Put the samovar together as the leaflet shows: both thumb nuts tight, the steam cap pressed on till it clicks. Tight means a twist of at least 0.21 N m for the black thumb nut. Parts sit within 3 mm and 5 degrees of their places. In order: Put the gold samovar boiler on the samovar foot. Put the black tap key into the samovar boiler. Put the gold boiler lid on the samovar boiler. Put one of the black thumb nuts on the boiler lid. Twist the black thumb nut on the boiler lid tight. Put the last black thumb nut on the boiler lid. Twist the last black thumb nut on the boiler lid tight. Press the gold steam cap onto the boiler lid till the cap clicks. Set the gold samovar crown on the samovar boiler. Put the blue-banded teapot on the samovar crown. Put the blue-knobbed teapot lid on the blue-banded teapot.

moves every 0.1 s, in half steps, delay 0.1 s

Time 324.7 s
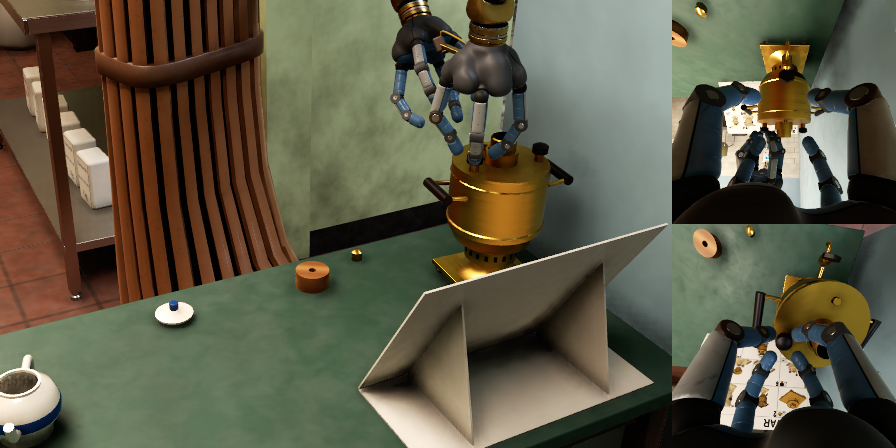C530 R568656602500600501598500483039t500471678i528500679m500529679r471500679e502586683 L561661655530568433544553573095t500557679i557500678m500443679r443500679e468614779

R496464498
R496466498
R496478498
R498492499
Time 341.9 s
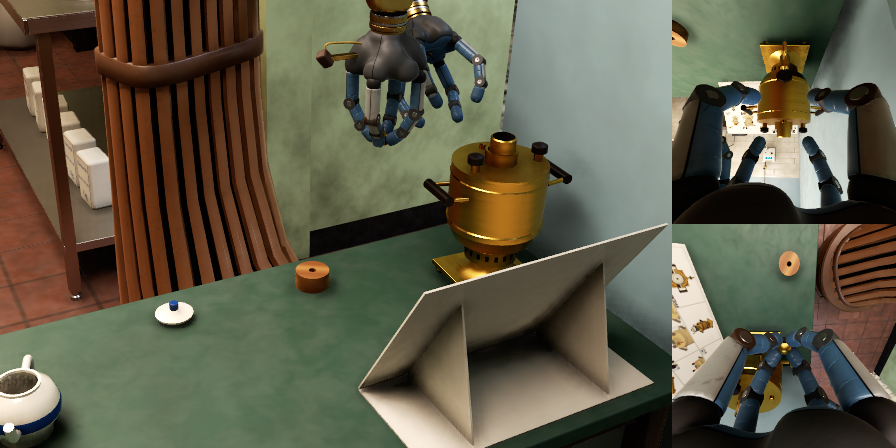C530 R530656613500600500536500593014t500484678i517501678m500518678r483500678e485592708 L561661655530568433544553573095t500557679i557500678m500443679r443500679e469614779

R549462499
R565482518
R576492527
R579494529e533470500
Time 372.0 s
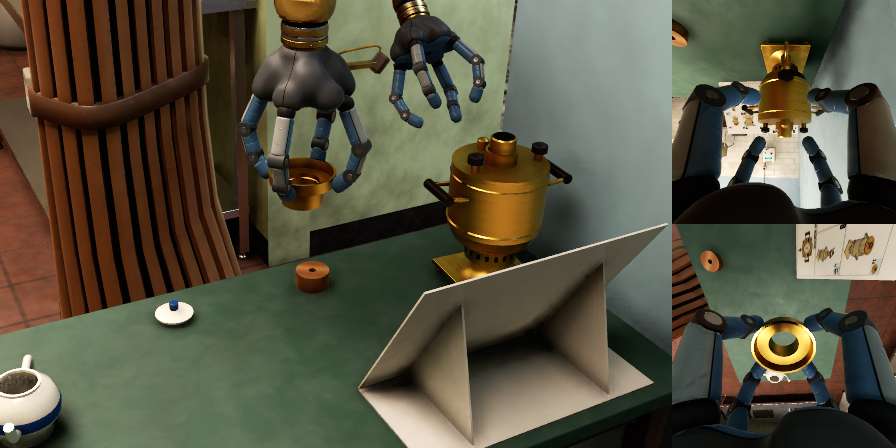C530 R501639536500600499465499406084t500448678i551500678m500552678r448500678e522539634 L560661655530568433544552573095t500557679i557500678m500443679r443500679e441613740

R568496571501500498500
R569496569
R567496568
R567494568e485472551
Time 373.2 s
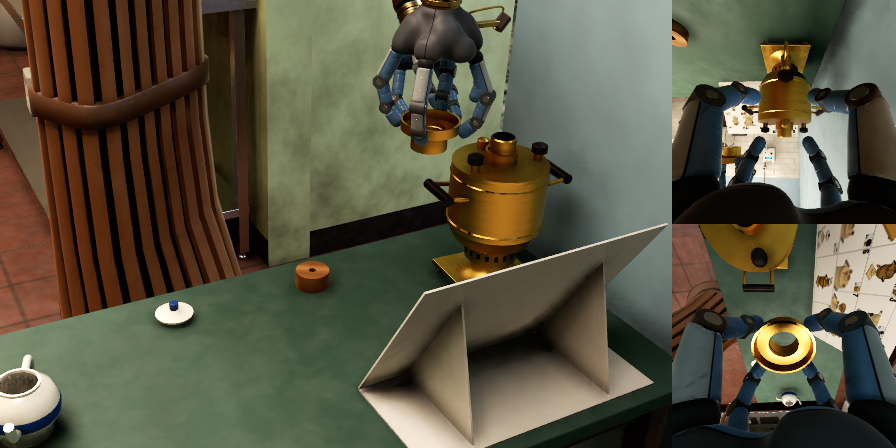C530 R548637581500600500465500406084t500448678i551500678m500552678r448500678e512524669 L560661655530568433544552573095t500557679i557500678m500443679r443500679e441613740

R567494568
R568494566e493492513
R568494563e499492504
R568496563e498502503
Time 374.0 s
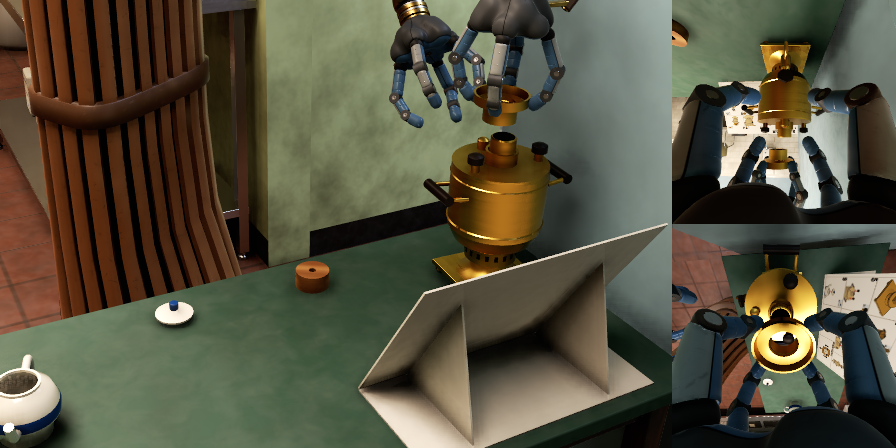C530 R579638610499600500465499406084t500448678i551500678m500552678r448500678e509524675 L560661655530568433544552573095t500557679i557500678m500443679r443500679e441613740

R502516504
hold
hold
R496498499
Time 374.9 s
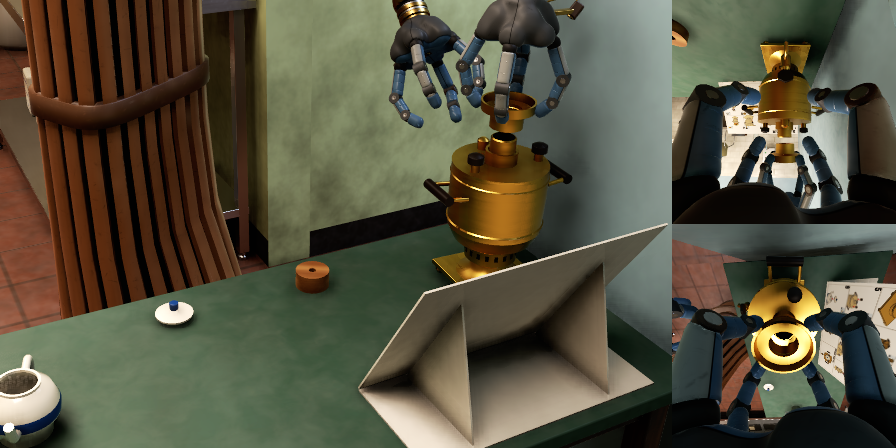C530 R581641612500600500465500406084t500448678i551500678m500552678r448500678e509527674 L560661655530568433544553573095t500557679i557500678m500443679r443500679e441613740

Rm500478493
hold
hold
R497504500
R496510499
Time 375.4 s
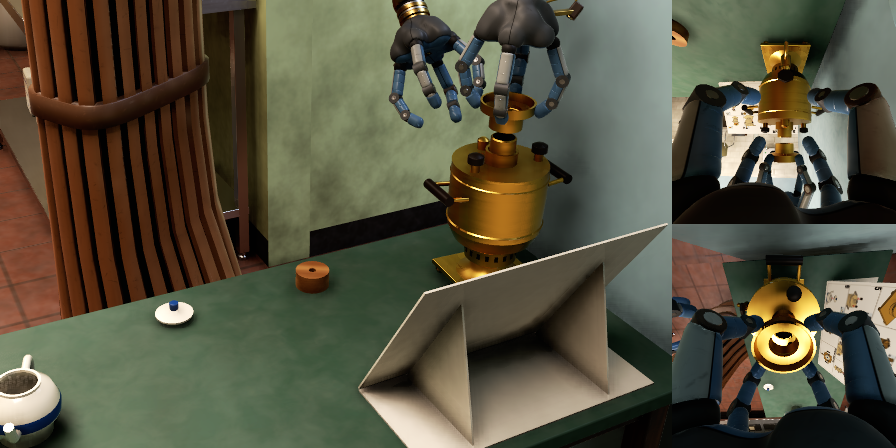C530 R581642611500600500465500406084t500448678i551500678m500552678r448500678e509527674 L560661655530568433544553573095t500557679i557500678m500443679r443500679e441613740

R497512498
R498510499
hold
hold
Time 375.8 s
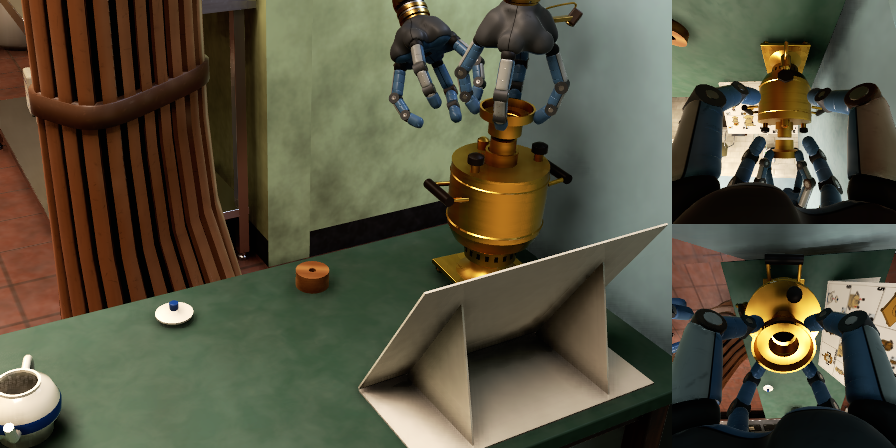C530 R581644611500600500465500406084t500448678i551500678m500552678r448500678e509529673 L560661655530568433544552573095t500557679i557500678m500443679r443500679e441613740

hold
hold
R496502499
R496508499
R496510499
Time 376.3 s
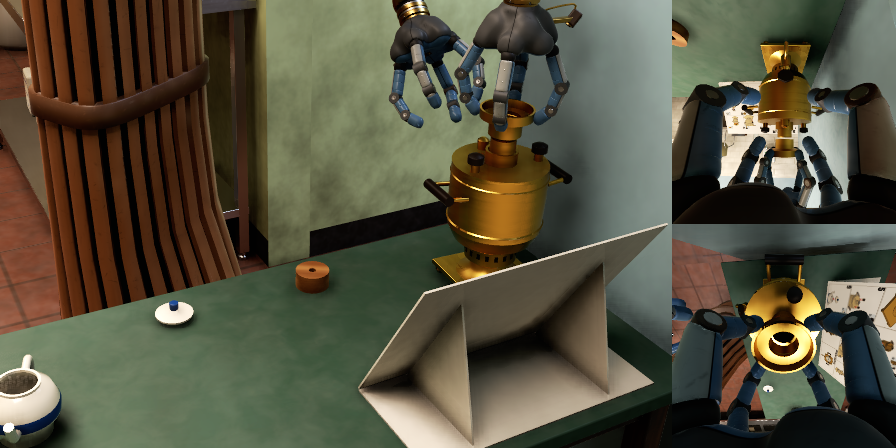C530 R581645611500600500465500406084t500448678i551500678m500552678r448500678e509529673 L560661655530568433544553573095t500557679i557500678m500443679r443500679e441613740

R496508499
R496508499
R496508499
R496504499
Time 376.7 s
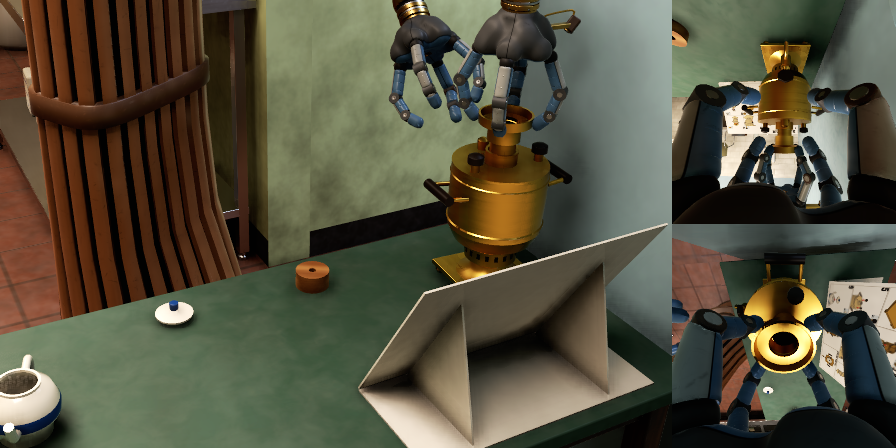C530 R580647612500600500465500406084t500448678i551500678m500552678r448500678e509531672 L560661655530568433544552573095t500557679i557500678m500443679r443500679e441613740

R497500500
hold
hold
hold
Rm499478494r522499493
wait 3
R496502499
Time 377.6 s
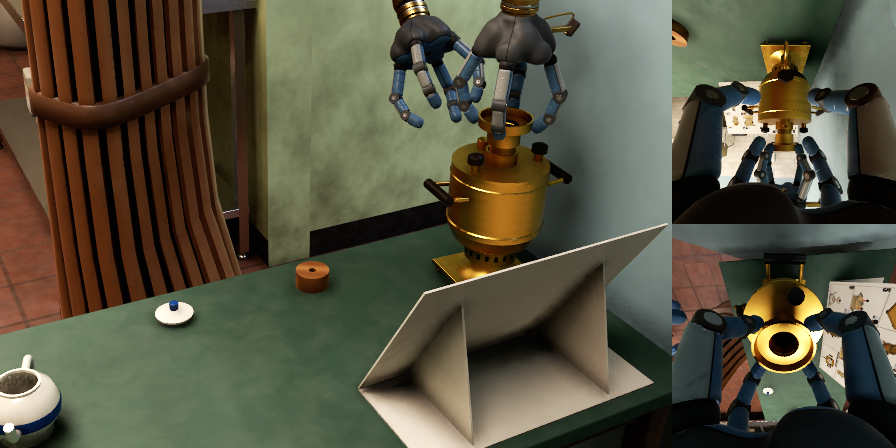C530 R580648612500600500465500406084t500448678i551500678m500552679r448500678e509532672 L560661655530568433544552573095t500557679i557500678m500443679r443500679e441613740

R496508499
R496512499
R496512499
R496510499
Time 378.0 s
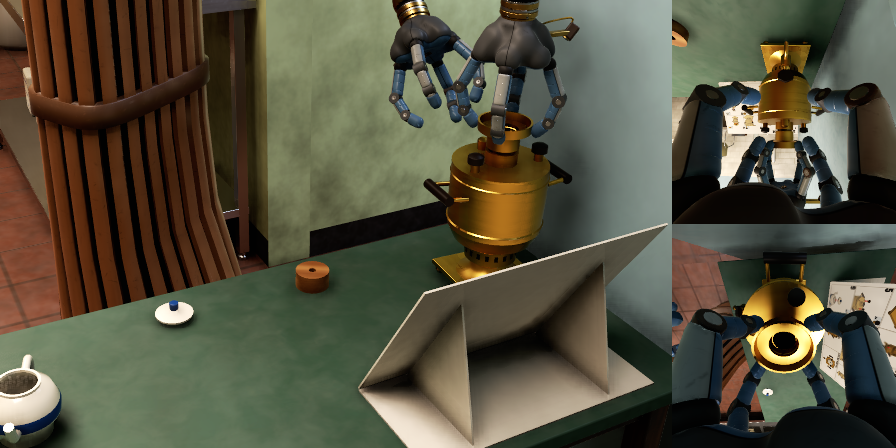C530 R580651612500600500465500406084t500448678i551500678m500552679r448500678e508533672 L560661655530568433544552573095t500557679i557500678m500443679r443500679e441613740

R496510499e504504491
R496506499
hold
hold
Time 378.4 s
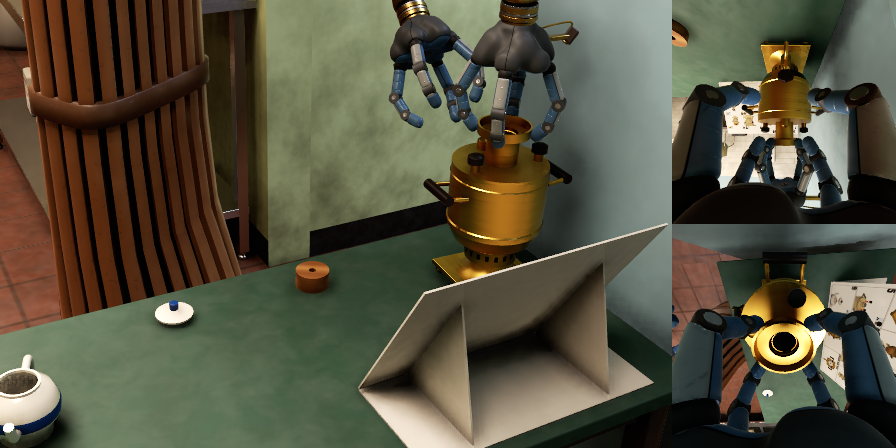C530 R580652612500600500465500406084t500448678i551500678m500552679r448500678e509533671 L560661655530568433544552573095t500557679i557500678m500443679r443500679e441612740

hold
Rt500508498i489500497m499489497r511500497
Rt500499500i500500501m500499500r501500500
Ri501500500m500501500r499500500
Rt500499500i501500500m500501500r499500500
R497502500t500498500i501500499m500502500r498500500
Rt500497500i502500500m500502500r497500500
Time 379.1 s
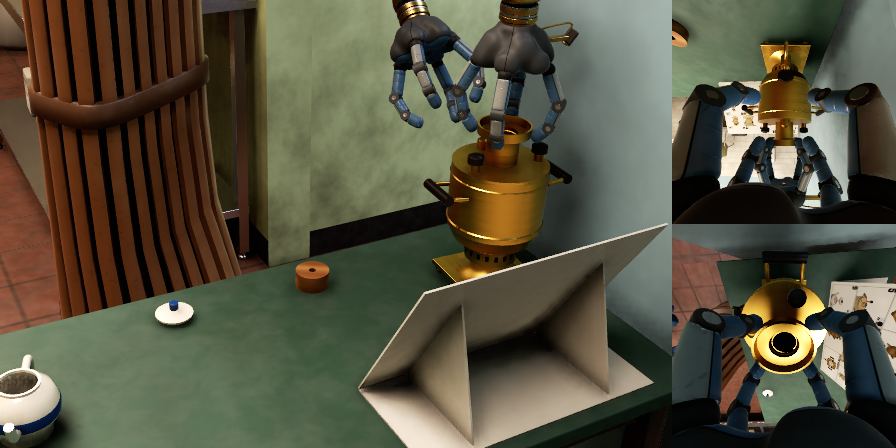C530 R580652612500600500465500406088t500446678i554500679m500554679r446500678e509534671 L560661655530568433544553573095t500557679i557500678m500443679r443500679e441613740

Rt500493500i508500500m500508500r493500500
Rm500507500
hold
hold
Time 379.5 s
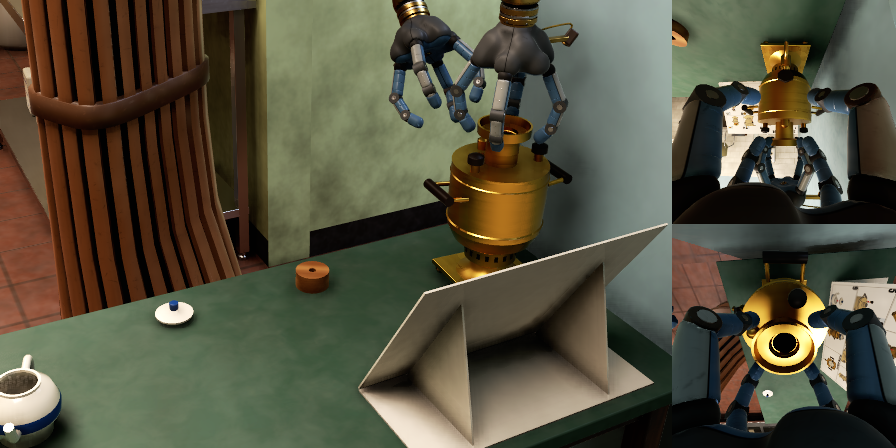C530 R580653612500600500465500406100t500440678i560500678m500560679r440500678e509534671 L560661655530568433544552573095t500557679i557500678m500443679r443500679e441613740

hold
hold
R496476499t500494501i506500501m500506500r494500501
R494452498t500488501i511500501m500511500r488500501
R486436492500498500500t500484500i516500500m500516500r484500500e498462516
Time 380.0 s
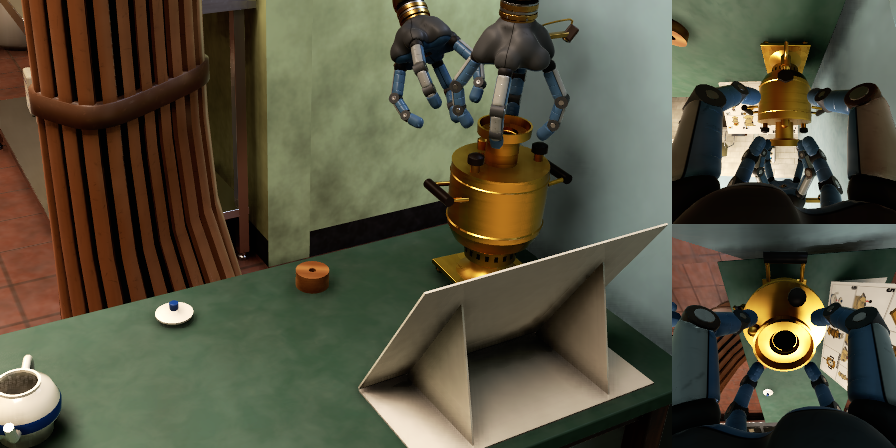C530 R580649612500600500465500406110t500435679i565500679m500565679r436500679e509533672 L560661655530568433544553573095t500557679i557500678m500443679r443500679e441613740

R474432484500496500500t500483500i517500500m500517500r483500500e498458516
R453456466500490500500t500488500i513500500m500513500r487500500e500468510
R431486448499484502500
R421502438500482503500
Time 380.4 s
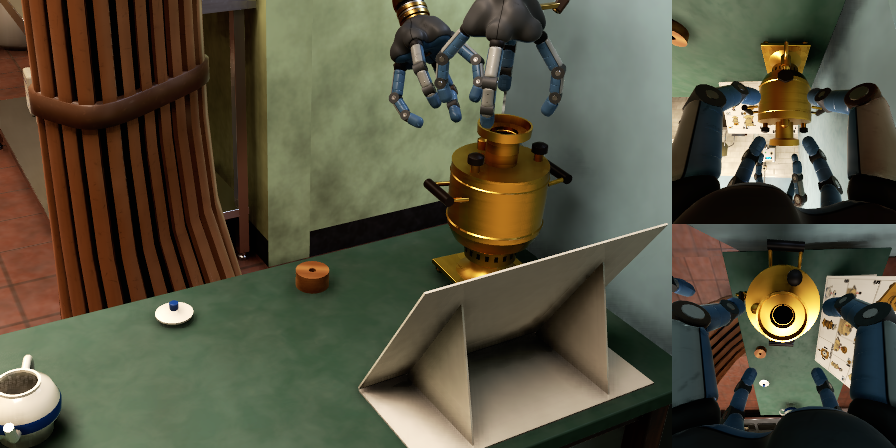C530 R573639607501600500471500404147t500416679i583500679m500583679r417500679e508524676 L560661655530568433544553573095t500557679i557500678m500443679r443500679e441612740

R421504438502482501500e503508492
R418506436500482500500e504508491
R413504435499480502500e507510487
R411504439499482502500e507514487
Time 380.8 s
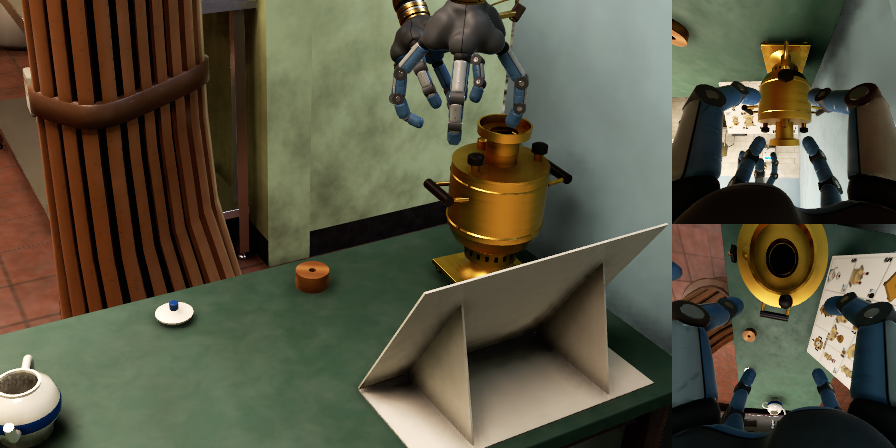C530 R555640593501600500485500401149t500415679i584500679m500584679r416500679e508525675 L560661655530568433544552573095t500557679i557500678m500443679r443500679e441612740

R416504442499482502500e507514487
R417504441499482502500
R417504438500482500500
R413504435500482500500
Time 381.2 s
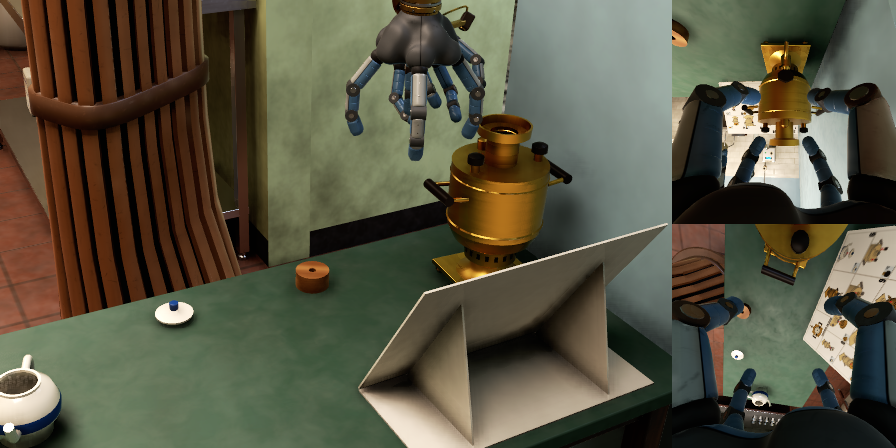C530 R537641580501600500500500400149t500415679i584500679m500584679r416500679e509528672 L560661655530568433544553573095t500557679i557500678m500443679r443500679e441613740

R413504435499482502500e513530465
R414504438499482502500
R415504439502482501500
R415504439502482501500
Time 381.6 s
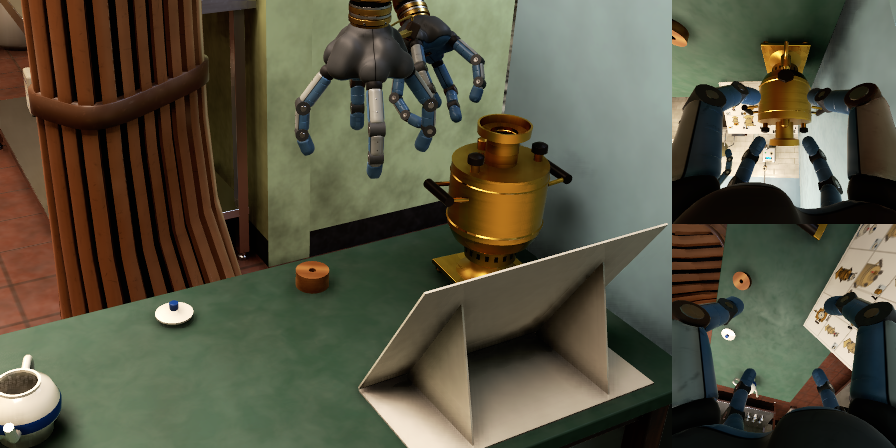C530 R519642566501600500514500401149t500415679i585500679m500584679r415500679e512535666 L560661655530568433544553573095t500557679i557500678m500443679r443500679e441613740

R417504441500482500500
R417504441500482500500e510542445
R417504438499482502500e509542440
R416508442499482502500e503548441
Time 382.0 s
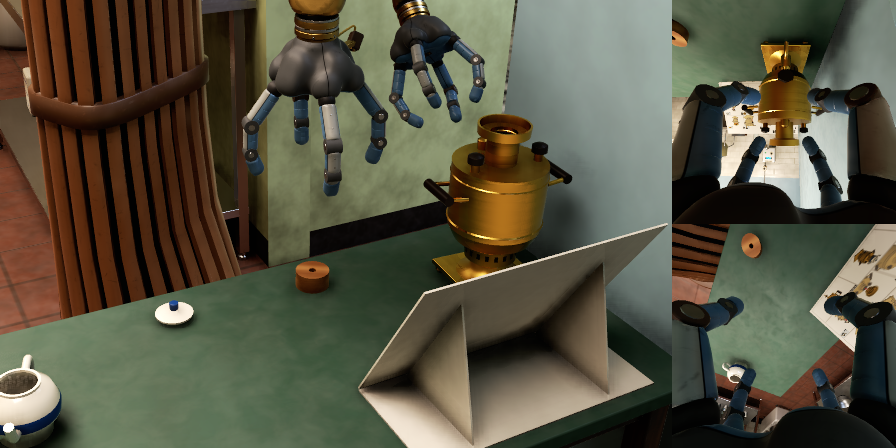C530 R501643553500600500528500404149t500415679i585500679m500585679r415500679e514545654 L560661655530568433544553573095t500557679i557500678m500443679r443500679e441613740

R413510450500482500500
R411514453500484500500
R409518455500486500500
R408520454500484500500
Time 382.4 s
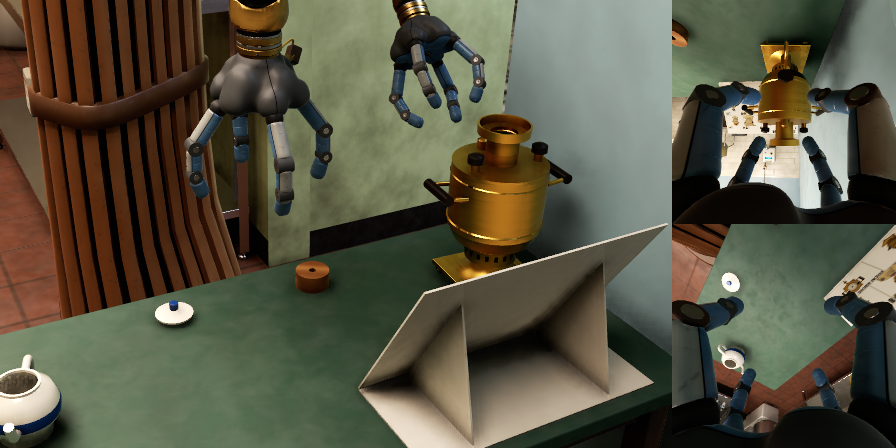C530 R482645542500600500541500409149t500415679i585500679m500585679r415500679e513557641 L560661655530568433544552573095t500557679i557500678m500443679r443500679e441613740

R406518452498484499500e483558431
R407516455498484499500
R407514458500484500500
R408516456500484500500
